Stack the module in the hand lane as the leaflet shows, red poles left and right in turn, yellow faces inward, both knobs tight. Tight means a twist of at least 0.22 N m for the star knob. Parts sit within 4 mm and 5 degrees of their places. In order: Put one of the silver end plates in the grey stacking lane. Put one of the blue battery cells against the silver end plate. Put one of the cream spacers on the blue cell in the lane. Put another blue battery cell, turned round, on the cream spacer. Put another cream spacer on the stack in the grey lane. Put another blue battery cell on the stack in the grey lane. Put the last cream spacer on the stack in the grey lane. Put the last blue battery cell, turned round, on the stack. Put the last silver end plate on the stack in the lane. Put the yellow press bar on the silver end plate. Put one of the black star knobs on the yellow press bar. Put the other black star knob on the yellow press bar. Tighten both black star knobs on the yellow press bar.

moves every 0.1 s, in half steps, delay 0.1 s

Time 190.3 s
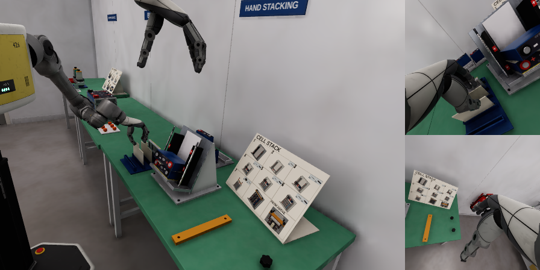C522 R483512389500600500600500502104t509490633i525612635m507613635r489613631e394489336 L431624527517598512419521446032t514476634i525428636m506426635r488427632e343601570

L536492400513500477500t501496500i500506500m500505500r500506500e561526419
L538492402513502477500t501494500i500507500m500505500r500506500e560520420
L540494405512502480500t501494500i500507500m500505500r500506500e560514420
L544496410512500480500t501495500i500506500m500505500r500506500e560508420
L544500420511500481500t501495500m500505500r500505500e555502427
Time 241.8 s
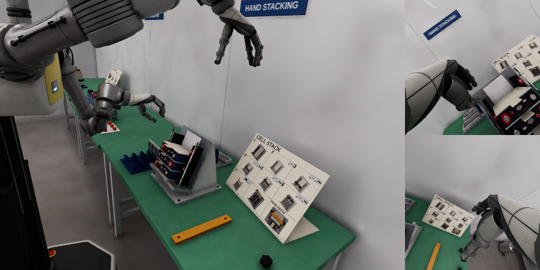C522 R528512447500600500595500532104t509490633i525612635m507613635r489613631e459489370 L456583512552582523425557467025t515470634i525429635m507429635r489428632e365611542

B504465581
B505465582
B505465582
B505465579
B505467576
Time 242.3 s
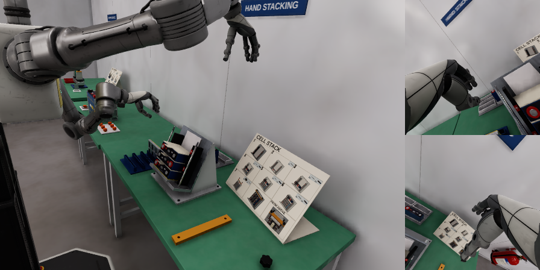C522 R534512485500600500582500557104t509490633i525612635m507613635r489613631e490489393 L447583527544582537437557448025t515470634i525429635m507429635r489428632e351611531

L497498500 B504470569
B503474560
B502478551
B502483540
B501488528
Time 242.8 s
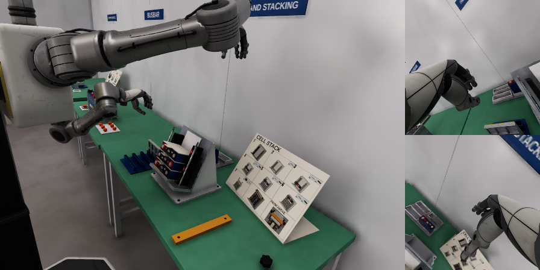C522 R531512519500600500566500576104t509490633i525612635m507613635r489613631e511489420 L436583538533582546452557434025t515470634i525429635m507429635r489428632e341611518

B501493514
hold
hold
hold
hold
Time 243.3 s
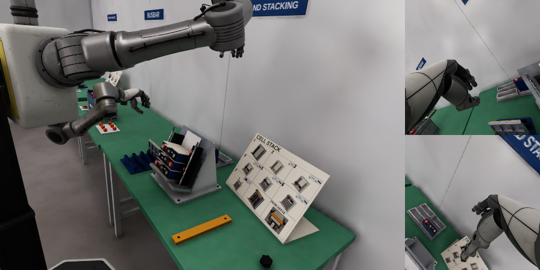C522 R530512524500600500563500578104t509490633i525612635m507613635r489613631e513489422 L434583540531582548454557432025t515470634i525429635m507429635r489428632e341611516

hold
R497502500 L498502501
R495518507t501503501i500496501m500496500r500496500 L499514508495504504500
R491540515500502500500t501507501i500493501m500493500r500493500 L501530517491508507500e482496519
R488566527500506500500t502510501i500490500m500490500r500490500 L505550529485512510500e472490539
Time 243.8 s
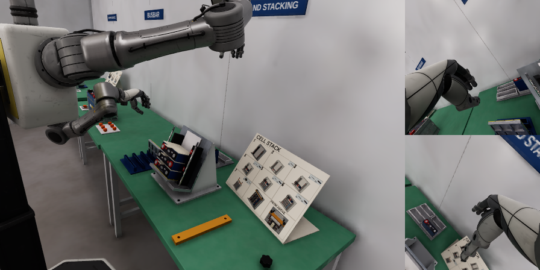C522 R530513525500600500563500578104t509490633i525611635m507612635r489612631e513489423 L434584540531583547453556432025t515470634i525429635m507429635r489428632e340611517

R487584535498506501500t502511500i500490499m500489500r500490500 L510564538481516512500e469488545
R487600538498506501500t502509499i500491499m500489500r500489500 L512574544478518517500e471488541
R488606540498508501500t501509500i500491500m500489500r500489500 L513578546476520518500e477488538
R487608538500508500500t501509500i500490500m500489500r500489500 L514580547478520520500e482484542
R487608538498508501500t502510500i500489500m500489500r500490500 L514580547479520519500e487482545
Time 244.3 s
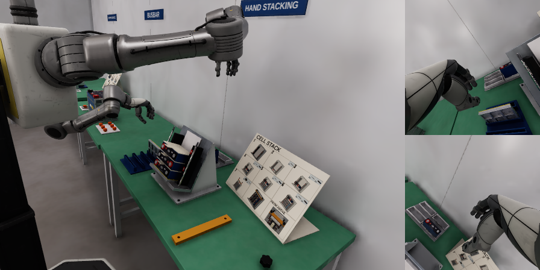C522 R527538534498600498568502574070t511507634i525594635m506593635r489594631e515500431 L438604550523594526436535432025t515470634i525429635m507429635r489428632e332607528

R486604541500506500500t501508500i500495500m500495500r500495500 L514578547479520519500
R486608541498506501500t500503500i500496500m500496500r500496500 L514580547480520520500
R486606541500508500500t500499500i500499500m500499500 L513576543480518520500
R488606543500508500500t500506500i500495500m500497500 L511570534482516519500
R488606543500508500500t500501500i500499500m500499500 L507556522487514515500
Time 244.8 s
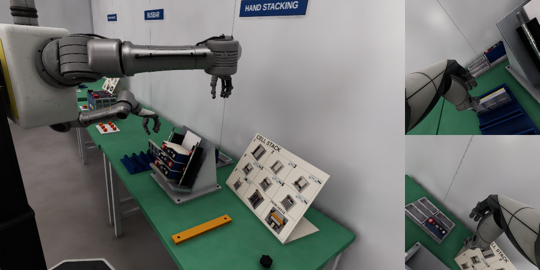C522 R525564544497600497572504570054t513515634i525585635m506585635r489586631e514510440 L441623560509599508422512439025t515470634i525429635m507429635r489428631e332603537

R486606541500508500500t500504500i500498500m500499500 L501542512491510512500
R486606541500508500500t500499500i500502500m500501500 L500522503497506505500
R486606541500506500500i500501500 L497508500498502501500
R486606541500506500500 L497500500
R488606540500508500500
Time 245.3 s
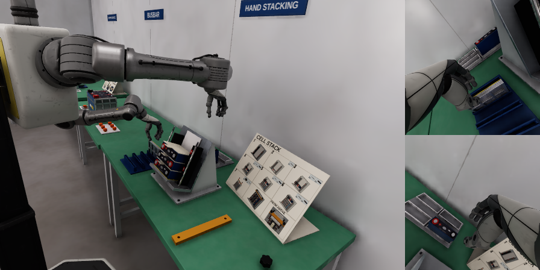C522 R522592555496600496576506565051t513518634i525584635m506584635r489585631e510524454 L442633563500600500417500445025t515470634i525429635m507429635r489428632e334601540

R488608540500508500500
R488606537500508500500
R490604533500508500500 L499498498
R493598526500508500500
R495580514500506500500
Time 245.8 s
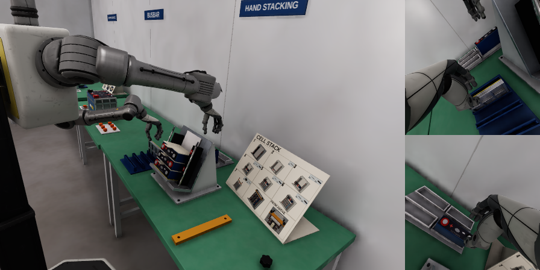C522 R520620565493600495580508559051t513517634i525584635m506585635r489585631e499540468 L442633563500600500417500444025t515470634i525429635m507429635r489428632e334601540

R497558505502506499500
R498530501
R497508500
hold
hold
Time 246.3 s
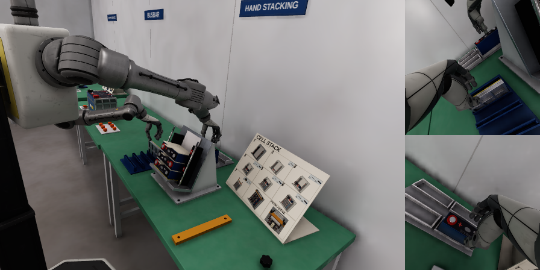C522 R519633568493600495582509556051t513517634i525584635m506585635r489585631e492547474 L442633563500600500417500444025t515470634i525429635m507429635r489428632e334601540

hold
hold
hold
R499496498 L500498497
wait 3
R498516497
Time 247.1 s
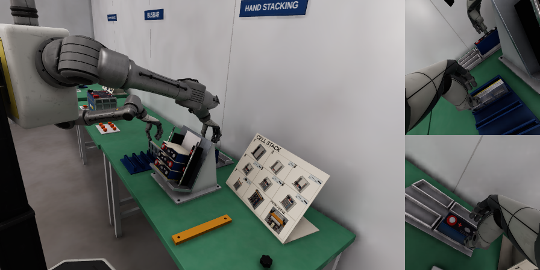C522 R520633568493600495582508556051t513517634i525584635m506585635r489585631e492547474 L442633563500600500417500444025t515470634i525429635m507429635r489428632e335601540

R496536495
R496542495
R498534497501500502500
R498528497
R496524495500500500500
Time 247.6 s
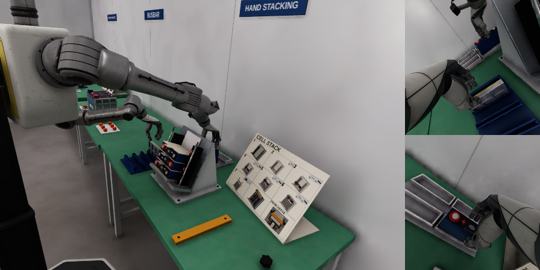C522 R519641568493600495582509556051t513517634i525584635m506585635r489585631e488551476 L442633563500600500417500444025t515470634i525429635m507429635r489428632e335601540

R498512497
R498502497
hold
hold
hold
Rt500502500i500499500m500498500r500498500
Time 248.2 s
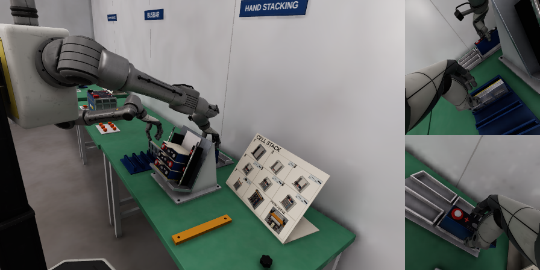C522 R520644567493600495582509556051t513517634i525584635m506585635r489585631e486553478 L442633563500600500417500444025t515470634i525429635m507429635r489428632e335601540

Rt501505500i500495500m500495500r500495500
Rm500495500r500495500
Rt501505500i500495500m500495500r500495500
Rt501504500i500495500m500495500r500495500
Rt501504500i500495500m500495500r500495500
Rt501504500i500501500m500500499r500495500
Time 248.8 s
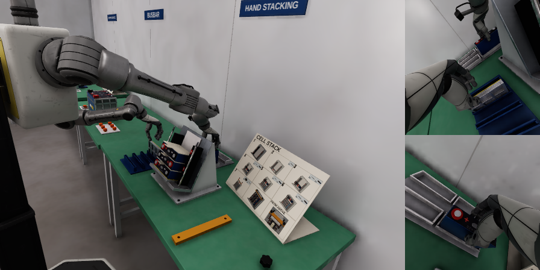C522 R520644567493600495582509556039t514523634i525579635m506579636r489578631e486553478 L442633563500600500417500444025t515470634i525429635m507429635r489428632e335601540

Rt500500499i500499500m500499500r500499500
Rt501516496i499490498m500494498r500497499
Rt503531490i498481495m500489497r500495498
Rt505541483i498475492m500486495r500493498
Rt504540484
Rt504540484m499486496
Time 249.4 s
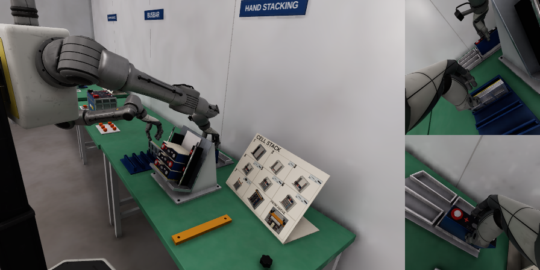C522 R520644567493600495582509556033t515527633i525576635m507577635r489576631e486553477 L442633563500600500417500444025t515470634i525429635m507429635r489428632e335601540

Rt504540484
R496494498t504540483
R496480498t504540483m500486495
R498464497t504540483
R499444498500502500500t504540483
R498430497500508503500t504540483
R498404497496516508500t504540483
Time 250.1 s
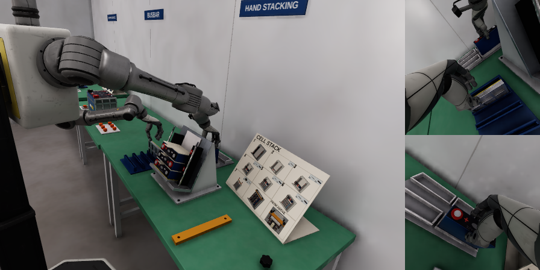C522 R520640567492600495582509556033t515527634i525576635m507577635r489576631e489551476 L442633563500600500417500444025t515470634i525429635m507429635r489428632e334601540

R499390496493526511500t504540483
R498380494493532513500t504540483
R499384488494536515500t504540483e507454512
R498386484494536515500t504540483e507456509
R497392480494536515500t504540483e506452511
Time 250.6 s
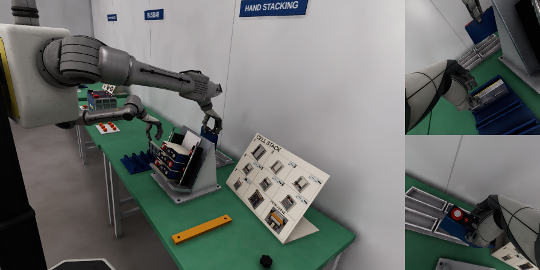C522 R519617566482598494592519535033t515527634i525576635m507577635r489577631e495538475 L442633563500600500417500444025t515470634i525429635m507429635r489428632e334601540

R494396477497538515500t504540483
R493396475497538515500t504540483
R491404472498538514500t504540483
R488412469498538514500t504540483
R487418464500538513500t504540483
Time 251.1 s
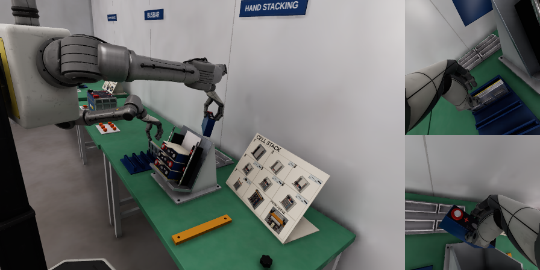C522 R518593561469595500595531504033t515527634i525576635m507577635r489577631e499527472 L442633563500600500417500444025t515470634i525429635m507429635r489428631e334601540

R485424461500538513500t504540483
R484430460500538513500t504540483
R481436459501538512500t504540483
R477442457503538510500t504540484
R474448454503538510500t504540484
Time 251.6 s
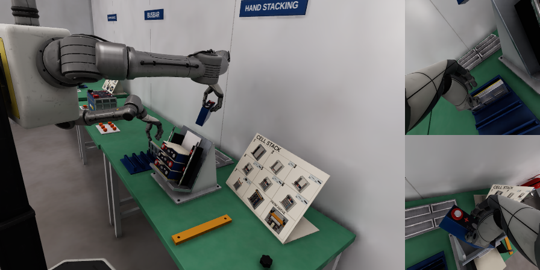C522 R514577552462591513587540473033t515527634i525576635m507577635r489577631e505520465 L442633563500600500417500444025t515470634i525429635m507429635r489428632e334601540

R473452453503538510500t504540483
R472458451503540510500t504540483
R469464451505540509500t504540483i497475492
R466470450505538509500t503540483r500493498e516494459
R462474448505538509500t503540483e515492460
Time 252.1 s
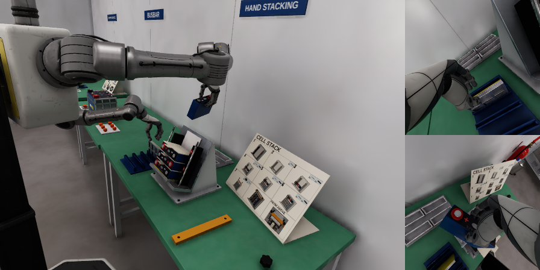C522 R508568541463588530570547447033t515527634i525576635m507577635r489577631e510519454 L442633563500600500417500444025t515470634i525429635m507429635r489428632e334601540

R461478447505540509500t503539484e515484458
R459482448506540508500t503539484e514482459
R459488448505538506500t503540484e512492460
R457492448505538506500t503540484e509504460
R454496447507540505500t503540484e510510457
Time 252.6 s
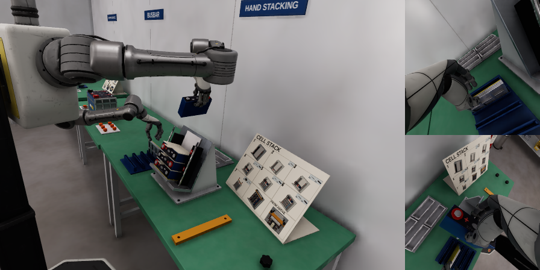C522 R499565529472585546546553429033t515527634i524577635m507577635r489576631e514516441 L442633563500600500417500444025t515470634i525429635m507429635r489428632e334601540

R452500449507540505500t503539484e508512461
R452504449507538505500t503539483e506512465
R451506450508538504500t503539484m499485495e506512462
R451510450508540504500t503539484e504508466
R449514451508540504500t503539484
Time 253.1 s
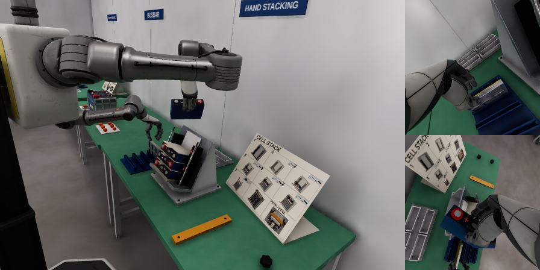C522 R489568517488581558519559421033t515527634i524577635m506577635r489576631e516518430 L442633563500600500417500445025t515470634i525429635m507429635r489428632e335601540

R450514453508538504500t503539484
R449518454508538501500t503539484
R450520455508538501500t502539484
R448524457510538500500t502539484
R450524458510538500500t502539484
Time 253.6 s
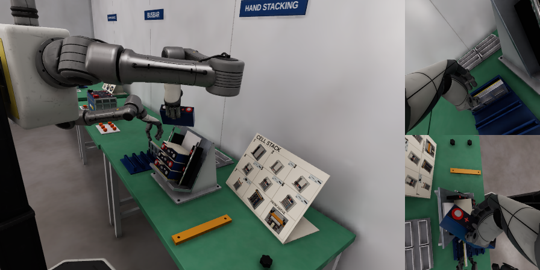C522 R478574505509576564491564424033t515527634i524577635m506577636r489576631e517521424 L442633563500600500417500444025t515470634i525429635m507429635r489428632e335601540

R452526461512538499500t502539484
R454526465510538497500t502539484
R456526466510538497500t502539484
R458526469510536497500t502539484
R462524474511536494500t502539484
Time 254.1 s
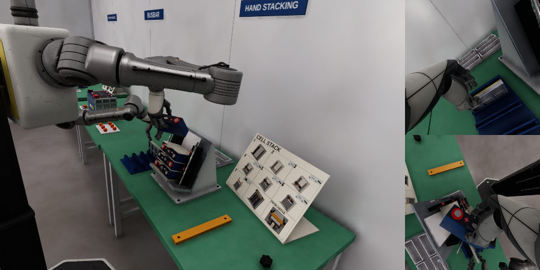C522 R467583495535569563466572439033t515527634i524577635m506577636r489576631e516530427 L442633563500600500417500444025t515470634i525429635m507429635r489428632e335601540

R464524477511538491500t502539484
R468522482513538490500t502539484
R475520487513536490500t501539484
R481514492511530489500t501539484
R486510495509526488500t501539484e486520541
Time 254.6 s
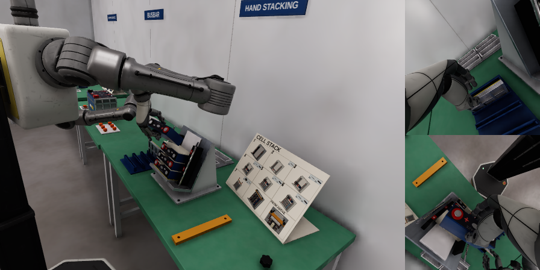C522 R462589491557561555456579458033t515528634i524577635m506577636r489576631e513539435 L442633563500600500417500444025t515470634i525429635m507429635r489428632e335601540

R490506497508520491500t501539484e490498536
R493502498507514492500t501539484e495492526
Rt501539484
R496494498t501539484r500494499
R496494498t501539484
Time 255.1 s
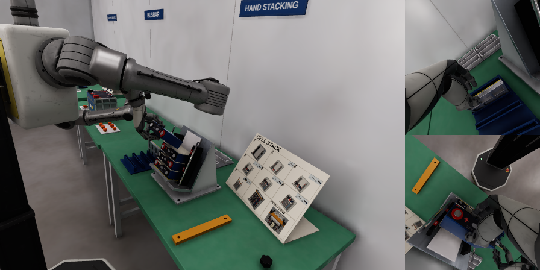C522 R461592491569554548456584469033t515528634i524577635m506577636r489576631e510541443 L442633563500600500417500444025t515470634i525429635m507429635r489428632e335601540

Rt501539484
R496494498502502499500t500539484
Rt500539484
R497502500503500495500t500539484e501490507 L497508500
R502518506507496487500t500539484e500488516 L497528500
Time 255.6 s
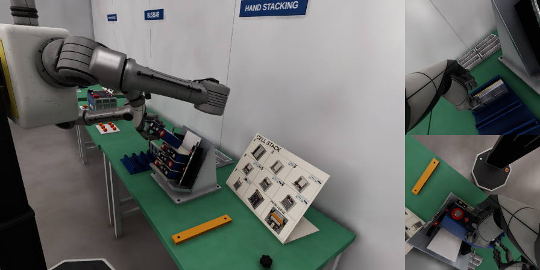C522 R461592491569554547455584469033t515528634i524577635m506577636r488576631e510541443 L442633563500600500417500444025t515470634i525429635m507429635r489428632e335601540

R507532509510496484500t500539484e497494515 L497540500
R509536508510498484500t500539484e495510509 L497538500
R508532507510500487500t500539484e494518502 L497530500
R507526505507500489500t500539484e497516500 L496526498
R505520503505500493500t500539484 L498520497
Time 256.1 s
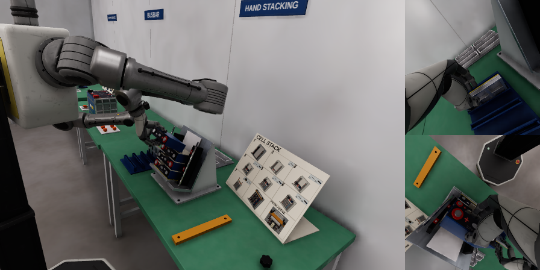C522 R464600493574543552465590474033t515528634i524577635m506577636r488577631e509542445 L442641563500600500417500444025t515470634i525429635m507429635r489428632e334602538

R504518502503500495500t499539484r501493498
R503514500t499539484 L499500498
R500506500t499539484 L497498500
Rt499538484
R496498498t499538484m500485494
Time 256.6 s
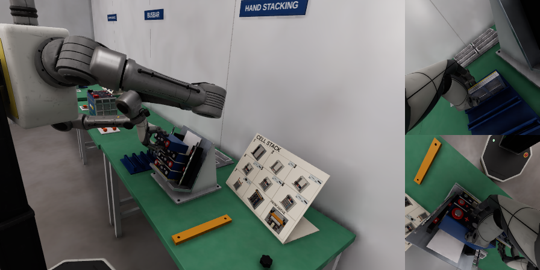C522 R466604494576538553469592477033t515528634i524577635m506577636r489577631e509545445 L442644563500600500417500445025t515470634i525429635m507429635r489428632e334603537

Rt499538484
Rt499538484
R498496494t499538484
R501496492t499538484
R503496490t498538484
R501498489t498538484
Rt498538484
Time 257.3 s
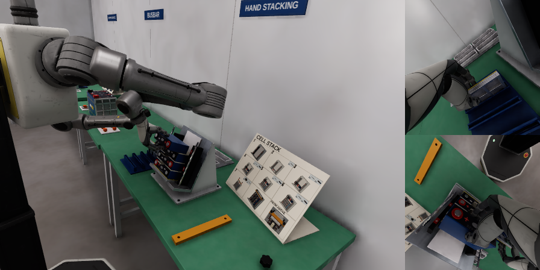C522 R467604494576538553469592477033t515528633i524577635m506577636r489577631e509545443 L442644563500600500417500444025t515470634i525429635m507429635r489428632e333603537

R497498492t498538484i499475492
Rt498538484
Rt498538484
R497498492t498538484
Rt498538484i497476492
Rt498539484
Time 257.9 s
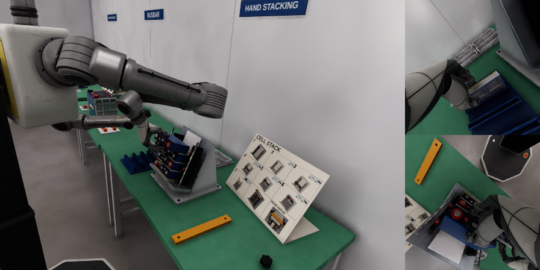C522 R467605493576538553469592478033t515527633i526576635m506577636r489577631e509545442 L442644563500600500417500444025t515470634i525429635m507429635r489428632e333603537

R497498492497502500500t498539484r500494499
Rt498539484
R497498492497502500500t498539484
Rt498539484
R497498492498502501500t498539484
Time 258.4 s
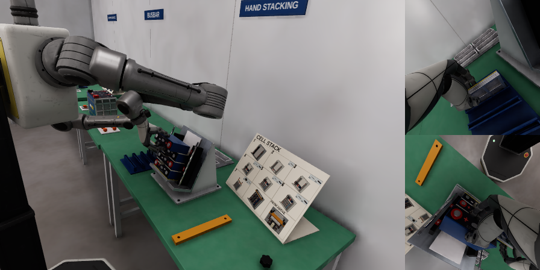C522 R468605493576538552469592477033t515527633i525576635m506577635r489576631e509545442 L442644563500600500417500444025t515470634i525429635m507429635r489428631e333603537

Rt498539484r500493499
Rt498539484
Rt498539484
R496494498500500500500t498539484r500493498
Rt498539484
Rt498538485
Rt498538485
R496494498500500500500t498538485
Rt498538485
Rt498538485
